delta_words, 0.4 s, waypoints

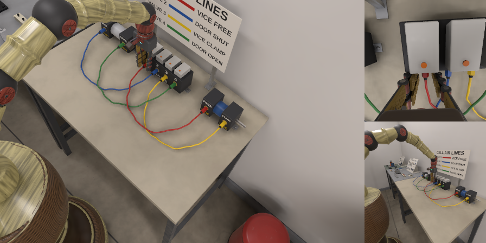R -59 1059 932, 0 100 0, 74 0 -67, 30. Base. Camera 1115, 9 85 52, 99 -10 0

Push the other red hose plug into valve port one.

R left 5 up 14 near 5 ccw 1 open 15 B501500500
